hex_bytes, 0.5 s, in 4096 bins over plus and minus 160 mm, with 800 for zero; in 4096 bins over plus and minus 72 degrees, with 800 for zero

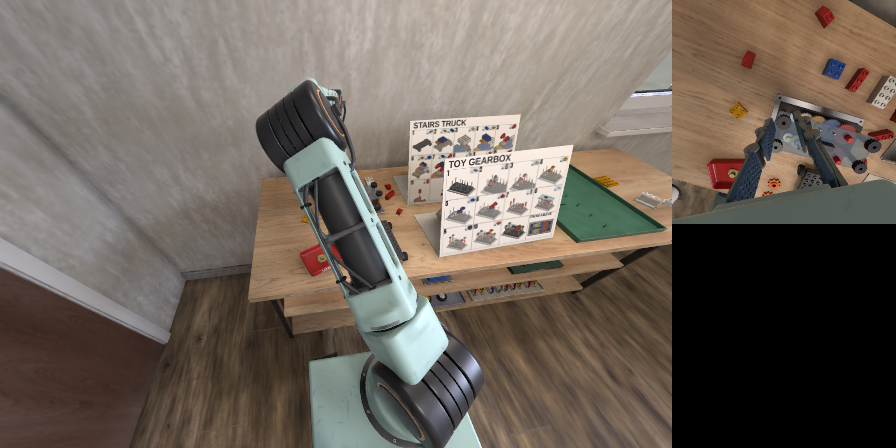R -20 503 626, 0 100 0, 69 0 73, 33. Base. Head -8 48. Camera 604, 0 74 67, 100 0 0

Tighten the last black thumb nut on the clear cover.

8067FC80080680421CC21800800800800800
